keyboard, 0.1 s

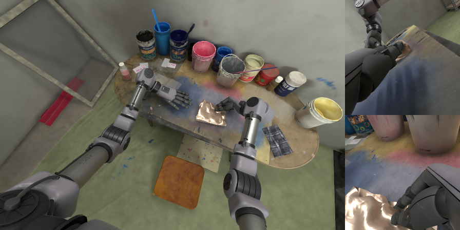R 244 672 356, -74 68 -3, 18 24 95, 0, tips 17 37 126, 21 51 126, 5 46 124, -12 43 56, -28 40 51. L 8 695 384, 34 93 -12, -87 36 33, 29, tips 56 -104 74, 30 -143 97, 5 -153 102, -20 -145 97, -45 -123 84. Base. Camera 1197, 0 91 42, 100 0 0

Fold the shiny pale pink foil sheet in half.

L> d1 r10 x1
